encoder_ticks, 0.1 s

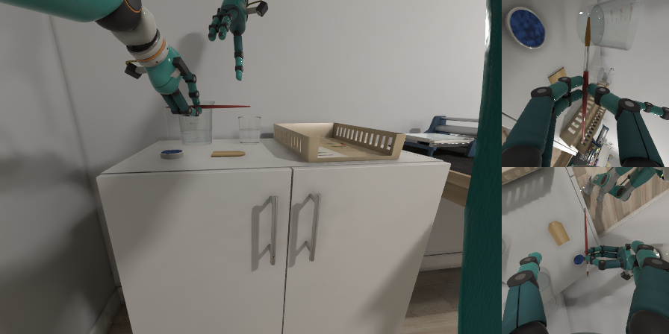R joints 142 76 -126 33 -38 115 53, 528 -478 1045, -17 38 -91, -34 84 42, 126, tips 0 -76 145, 12 74 146, -12 74 146. L joints 119 -6 -58 38 -107 41 -1, 570 -394 934, 32 -76 -57, 21 -53 82, 4, tips 0 11 145, 12 -10 146, -12 -10 146. Torso joints 367. Camera 150 -74 934, 59 -76 -29, -79 -61 0
3661,2913,614,2423,1621,3352,2656,126,0,-76,145,12,74,146,-12,74,146,3404,1979,1386,2477,831,2513,2033,4,0,11,145,12,-10,146,-12,-10,146,367

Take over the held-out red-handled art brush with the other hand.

done
